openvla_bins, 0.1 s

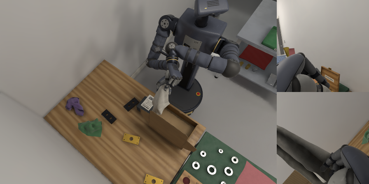R 169 11 1151, 17 91 -37, -98 17 -3, 17, tips 15 24 125, 15 69 126, 6 44 74, -10 40 66, -22 39 59. L 145 -17 972, -34 88 33, -42 -46 79, 0, tips 5 -45 123, 18 -45 124, 6 -45 62, -10 -43 56, -22 -42 51. Base. Camera 1386, -5 -44 -89

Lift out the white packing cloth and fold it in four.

128 127 127 128 128 128 46 128 128 128 128 128 128 128 128 128 128 128 128 128 128 128 128 128 128 128 128 128 1 128 128 128 128 128 128 128 128 128 128 128 128 128 128 128 128 128 128
